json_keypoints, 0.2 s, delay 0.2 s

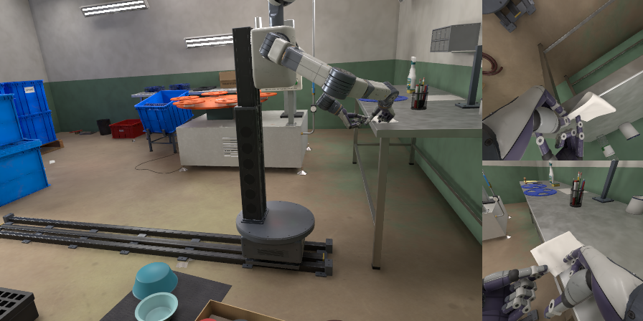R 509 9 814, -44 35 -83, 67 75 -3, 68, tips 15 -12 123, 15 98 126, 6 44 74, -10 40 67, -21 39 60. L 473 38 816, 100 7 0, -1 3 100, 0, tips 15 -39 126, 16 -52 126, 6 -45 63, -10 -43 56, -22 -42 51. Base. Camera 302 -1618 1146, -27 91 -30, 96 26 -7
{"right": {"points": [561.7, -33.6, 913.4, 480.1, -23.9, 815.5, 538.5, 41.7, 812.8], "thumb": [15.3, -12.3, 123.0], "index": [15.5, 97.6, 125.5], "middle": [5.8, 43.6, 74.4], "ring": [-10.0, 40.0, 66.6], "little": [-21.5, 38.7, 60.1]}, "left": {"points": [353.8, 29.5, 815.9, 473.4, 38.1, 826.4, 473.5, 37.5, 806.4], "thumb": [14.9, -39.1, 125.7], "index": [16.4, -52.5, 125.9], "middle": [6.2, -44.8, 62.7], "ring": [-10.3, -43.1, 55.7], "little": [-21.8, -42.0, 50.6]}, "base": [0.0, 0.0, 0.000]}

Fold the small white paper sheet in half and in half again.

{"right": {"points": [559.0, -36.7, 924.1, 477.1, -27.3, 827.1, 533.7, 36.4, 822.9], "thumb": [14.7, -11.6, 122.9], "index": [13.5, 91.5, 126.3], "middle": [6.2, 44.2, 75.2], "ring": [-10.5, 39.9, 65.8], "little": [-21.6, 38.9, 59.7]}, "left": {"points": [354.4, 29.5, 815.6, 474.1, 38.1, 826.1, 474.2, 37.6, 806.1], "thumb": [16.9, -56.5, 119.6], "index": [19.3, -37.6, 120.4], "middle": [6.2, -44.8, 62.6], "ring": [-10.6, -43.5, 55.5], "little": [-21.3, -42.0, 50.5]}, "base": [-0.1, 0.0, 0.000]}
